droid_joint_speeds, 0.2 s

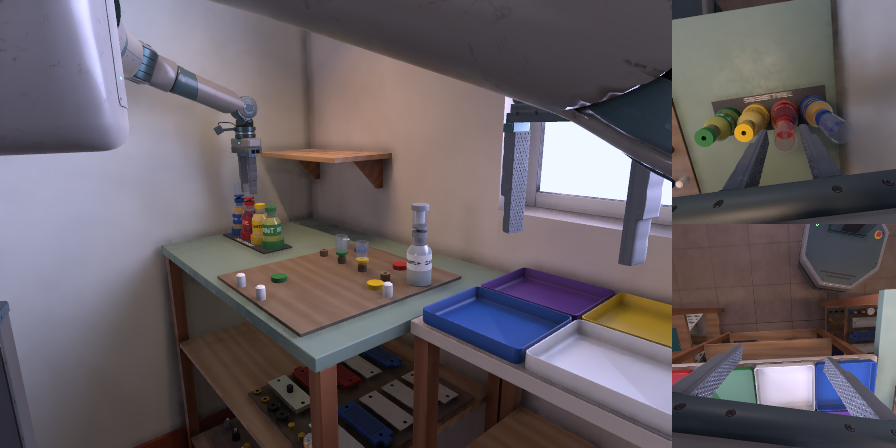R joints 54 51 -47 114 -106 110 -128, 541 -324 252, 0 0 -100, 0 100 0, 128. L joints 95 82 -117 70 99 -69 -1, 466 763 171, 0 0 -100, -21 98 0, 49. Torso joints 840. Base. Camera 133 -619 374, 41 88 -23, 90 -43 -3

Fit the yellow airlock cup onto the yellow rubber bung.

[0.00, 0.00, 0.00, 0.00, 0.00, 0.00, 0.00, 0.00, 0.00, 0.00, 0.00, 0.00, 0.00, 0.00, 0.00, 0.62, 0.000, 0.000, 0.000, 0.00]
